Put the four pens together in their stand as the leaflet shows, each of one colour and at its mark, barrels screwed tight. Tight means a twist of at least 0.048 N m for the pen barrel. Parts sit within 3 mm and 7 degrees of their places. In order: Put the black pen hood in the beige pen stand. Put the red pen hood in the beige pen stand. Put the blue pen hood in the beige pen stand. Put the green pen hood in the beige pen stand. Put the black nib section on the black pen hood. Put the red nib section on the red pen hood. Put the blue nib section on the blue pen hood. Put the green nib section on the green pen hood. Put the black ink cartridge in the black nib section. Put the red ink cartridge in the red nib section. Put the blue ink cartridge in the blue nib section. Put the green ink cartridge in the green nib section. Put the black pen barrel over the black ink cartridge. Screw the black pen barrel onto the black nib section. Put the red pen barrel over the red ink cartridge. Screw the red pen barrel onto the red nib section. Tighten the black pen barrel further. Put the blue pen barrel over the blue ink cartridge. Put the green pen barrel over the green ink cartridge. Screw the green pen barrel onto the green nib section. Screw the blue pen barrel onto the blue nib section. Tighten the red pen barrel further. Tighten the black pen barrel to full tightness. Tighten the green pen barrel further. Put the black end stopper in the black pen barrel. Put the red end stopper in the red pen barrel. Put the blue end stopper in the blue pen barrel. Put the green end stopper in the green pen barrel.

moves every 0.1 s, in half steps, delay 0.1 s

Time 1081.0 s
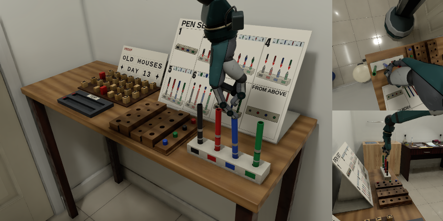C529 R542565384577563493438577513000t533578595i529605623m505540564e433495378

R483514497i501510496
R488514499i501511496
R492514497
hold
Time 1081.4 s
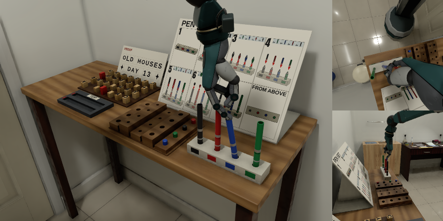C529 R539565383578562493439578513000t533578595i528603623m505540564e430490378

Ri502516493
R497512499500500500500i503518492
Ri503519492
hold
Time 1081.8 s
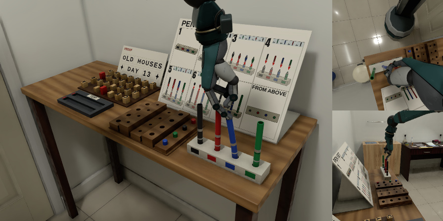C529 R539565383578562493439578513000t533578595i527602623m505540564e430490378

Ri504520492
hold
Ri505520491
R498514496501504502500
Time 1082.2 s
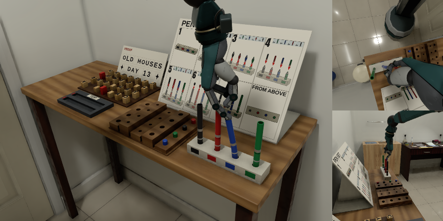C529 R539565383578562493439578513000t533578595i527604623m505540564e430490378

R500514487506526504500i505521490
R499516476512550505500
R499518470516562506500i505522489
R498518468516566506500i505523489
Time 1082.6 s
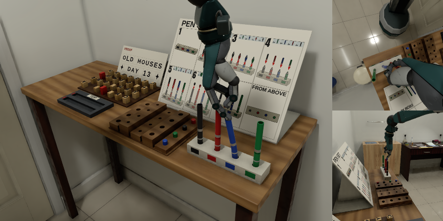C529 R539565381575564482442577527000t533578595i527605623m505540564e431492377

R494520470515566504500i506523488
R491522469515566504500i508522488
R486524467514564502500
R482524467514564502500
